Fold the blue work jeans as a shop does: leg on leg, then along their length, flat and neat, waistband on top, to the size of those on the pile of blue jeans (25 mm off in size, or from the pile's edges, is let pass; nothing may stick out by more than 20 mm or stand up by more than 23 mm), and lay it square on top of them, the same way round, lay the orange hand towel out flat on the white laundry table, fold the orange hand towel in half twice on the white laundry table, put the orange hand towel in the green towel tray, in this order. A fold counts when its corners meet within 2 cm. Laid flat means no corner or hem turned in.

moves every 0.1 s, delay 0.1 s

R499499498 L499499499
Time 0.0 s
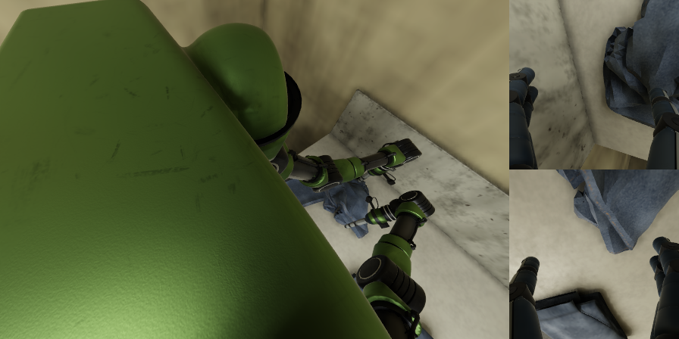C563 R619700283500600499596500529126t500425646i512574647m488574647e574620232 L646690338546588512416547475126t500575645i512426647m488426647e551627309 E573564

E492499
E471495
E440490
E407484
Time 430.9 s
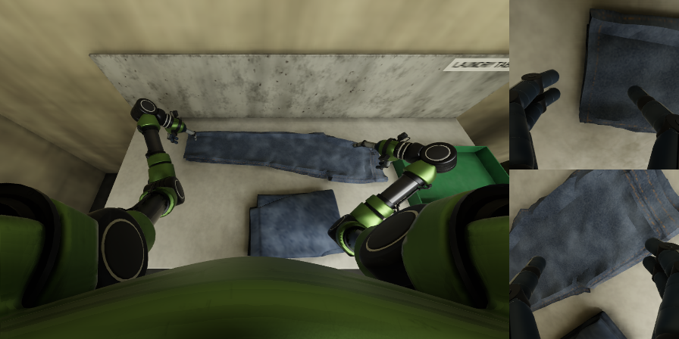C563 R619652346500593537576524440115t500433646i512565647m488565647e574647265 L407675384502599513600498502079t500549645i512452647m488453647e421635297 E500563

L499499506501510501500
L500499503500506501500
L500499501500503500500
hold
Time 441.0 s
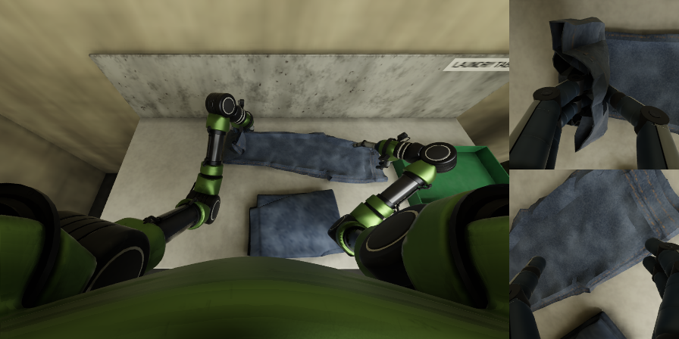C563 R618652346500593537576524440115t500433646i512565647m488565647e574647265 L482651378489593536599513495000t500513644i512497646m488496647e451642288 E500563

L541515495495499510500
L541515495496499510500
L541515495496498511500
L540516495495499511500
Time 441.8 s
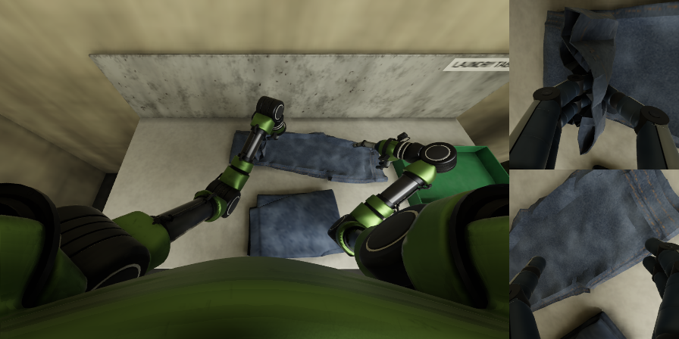C563 R618652346500593537576524440115t500433646i512565647m488565647e573647265 L508662375465590525593537495000t500513644i512497646m488496647e468635293 E500563

L534526496494500511500
L532528497495500511500
L530528497495500510500
L527527497496500509500
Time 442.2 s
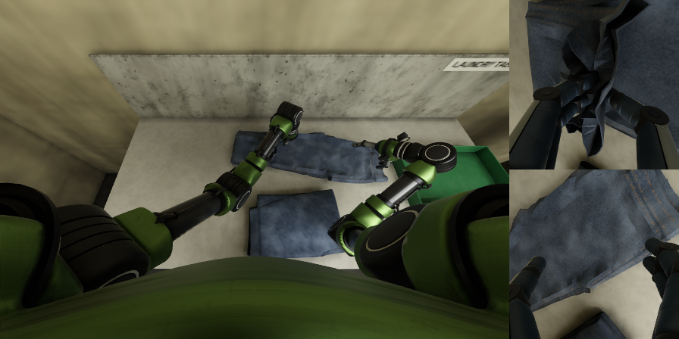C563 R618652346500593537576524440115t500433646i512565647m488565647e573647265 L519671374454587519587548492000t500512644i512497646m488496647e477628297 E500563

L522523497497499507500
L516519498499499506500
L512514498499500504500
L507508498
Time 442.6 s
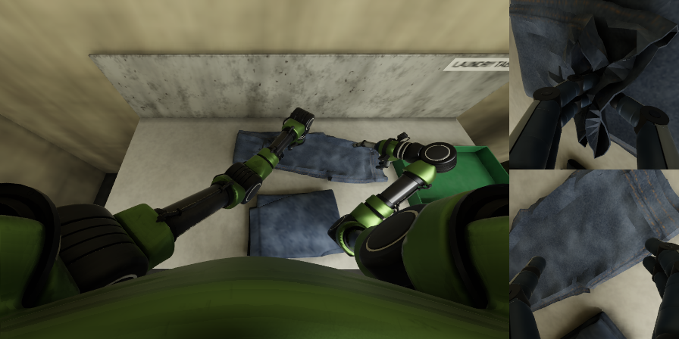C563 R618652346500593537576524440115t500433646i512565647m488565647e573647265 L525678373446583515583556492000t500512644i512497646m488496647e485620300 E500563

hold
hold
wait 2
L501498499t500488495i500510495m500510494
L503498499501499499500t500493498i500502498m500503497
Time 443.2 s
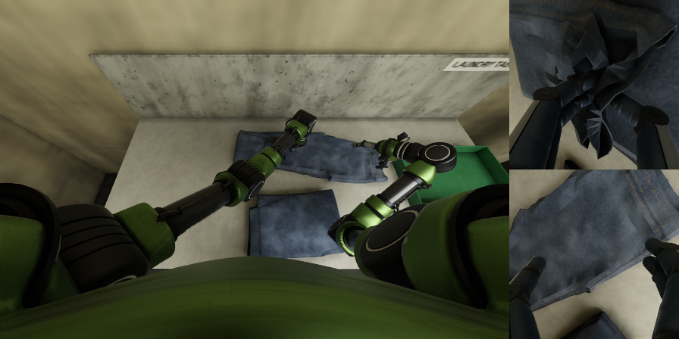C563 R618652346500593537576524440115t500433646i512565647m488565647e573647265 L527680373445582515582557491000t500512644i512497646m488496647e488617302 E500563

L505497499t500505501i500487500m500489499
L505497498502500499500t500502501i500490500m500492500
L505496498502500499500t500511501i500482500m500484500
L505496498502500498500t500506501i500492500m500493500
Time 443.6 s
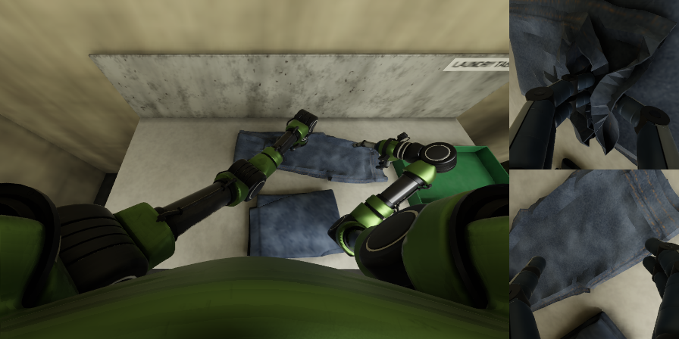C563 R618652346500593537576524440115t500433646i512565647m488565647e573647265 L528680373445582516582556492008t500515645i512490646m488489646e488617302 E500563

L504496498t500511500i500488500m500489500
L504497498501500498500t500513500i500487500m500487500
Lt500511500
hold
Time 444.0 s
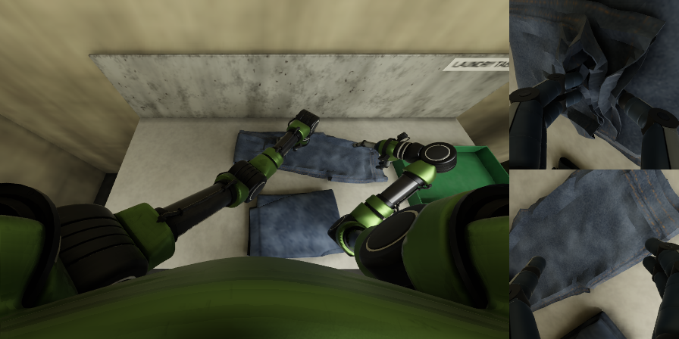C563 R618652346500593537576524440115t500433646i512565647m488565647e573647265 L530679373447583517583555493032t500526646i512476647m488477647e489617301 E500563

Lt500502500
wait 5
L498498499
hold
hold
hold
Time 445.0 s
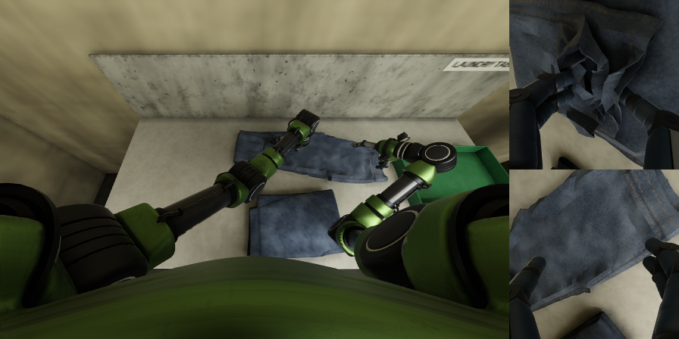C563 R618652346500593537576524440115t500433646i512565647m488565647e573647265 L531678373447583517584554493046t500532646i512469647m488469647e488618301 E500563

hold
L502499499501500499500
L506499499501500497500
L510499498502501495500
L514499498502501493500
L517499497503502491500
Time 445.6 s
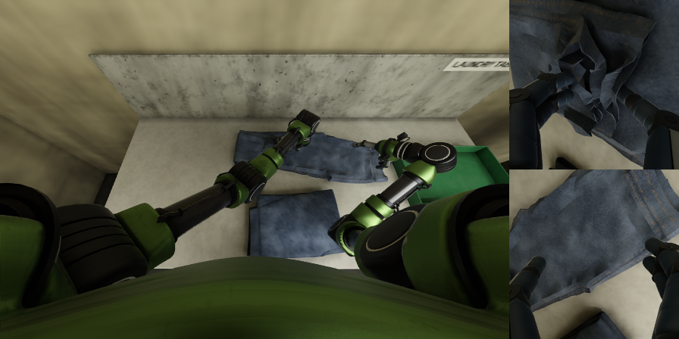C563 R618652346500593537576524440115t500433646i512565647m488565647e573647265 L532678373449584518585552493046t500532646i512469647m488469647e489618300 E500563

L521499497503502490500
L523499497503502489500
L525499496503502488500
L525496496504503488500
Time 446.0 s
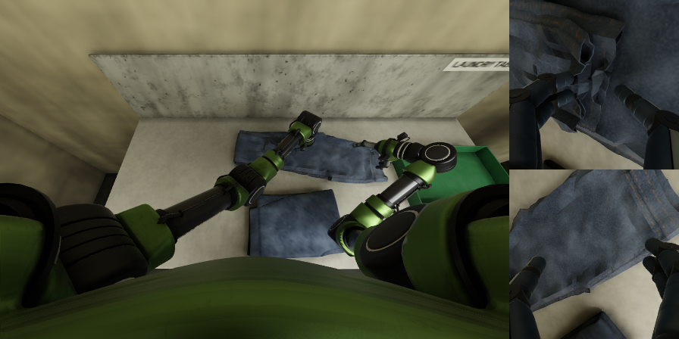C563 R618652346500593537576524440115t500433646i512565647m488565647e573647265 L539679372459588522590544493046t500532646i512469647m488469647e488619299 E500563

L523492496504503489500
L517485495505503490500
L511479495505502491500
L506475494506502493500
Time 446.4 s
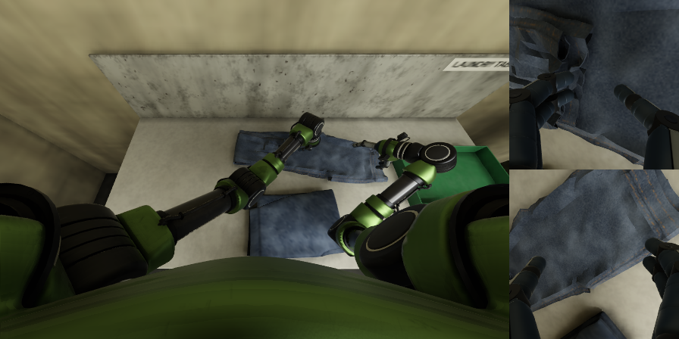C563 R618652346500593537576524440115t500433646i512565647m488565647e573647265 L547677371471592527594532492046t500532646i512469647m488469647e488622296 E500563

L504474495506502494500
L503476494505501494500
L502478495504501495500
L501483495503501496500
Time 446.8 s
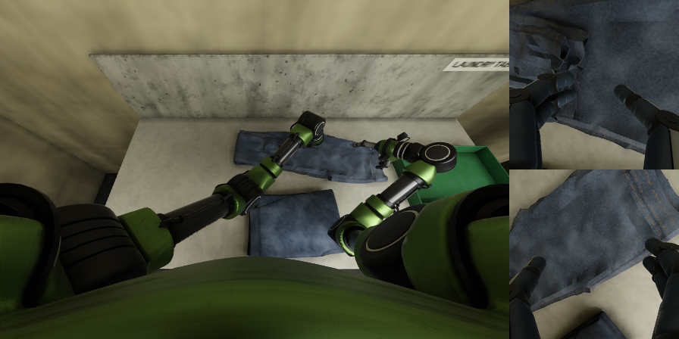C563 R618652346500593537576524440115t500433646i512565647m488565647e573647265 L550669370479592533596525492046t500532646i512469647m488469647e486626293 E500563

L501487496503501497500
hold
hold
hold
